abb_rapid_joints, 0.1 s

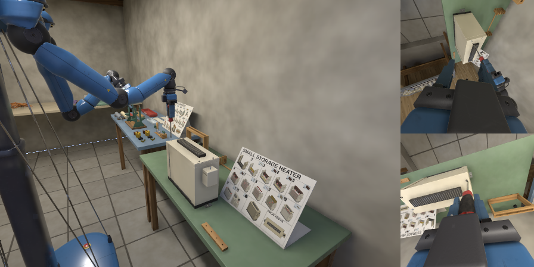R joints -16 43 70 0 -113 -160, 638 -51 417, 0 0 -100, 6 100 0, 33. L joints 7 4 130 40 -105 93, 486 129 464, 41 -57 -71, 86 -1 51, 58. Torso joints 844. Base. Camera 178 -1164 708, 48 81 -32, 86 -51 0
T_ROB_R: MoveAbsJ [-16.4,43.3,70.3,0.0,-113.4,-160.4], vmax, fine, tool0;
T_ROB_R: g_MoveTo 32.9;
T_ROB_L: MoveAbsJ [7.3,4.3,130.0,39.8,-104.9,93.3], vmax, fine, tool0;
T_ROB_L: g_MoveTo 58.3;
Set_torso [844.0];
Set_base [0.0,0.0,0.0];

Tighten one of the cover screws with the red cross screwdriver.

T_ROB_R: MoveAbsJ [-16.4,43.2,70.5,0.0,-113.5,-160.3], vmax, fine, tool0;
T_ROB_R: g_MoveTo 0.2;
T_ROB_L: MoveAbsJ [7.4,4.2,130.1,39.8,-104.9,93.3], vmax, fine, tool0;
Set_base [0.2,-0.1,0.0];
